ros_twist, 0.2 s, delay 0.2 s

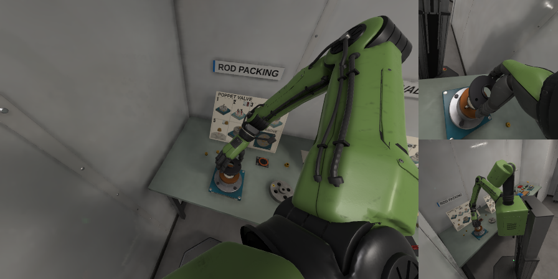R 366 -260 171, -4 4 -100, -8 100 5, 89, tips 16 -3 125, 21 101 126, 3 100 125, -13 96 122. Base. Head -26 49. Camera 121 -35 698, 59 -29 -75, -44 -90 0

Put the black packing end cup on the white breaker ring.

twist: {linear: {x: 0.001, y: -0.001, z: -0.062}, angular: {x: 0.01, y: 0.01, z: 0.00}}
gripper: {position: 0.074}
thumb: {thumb_x: 0.000, thumb_y: 0.000, thumb_z: 0.000}
index: {index_x: 0.000, index_y: 0.000, index_z: 0.000}
middle: {middle_x: 0.000, middle_y: 0.000, middle_z: 0.000}
ring: {ring_x: 0.000, ring_y: 0.000, ring_z: 0.000}
cmd_vel: {linear: {x: 0.000, y: 0.000}, angular: {z: 0.00}}
head: {pan: 0.00, tilt: 0.00}
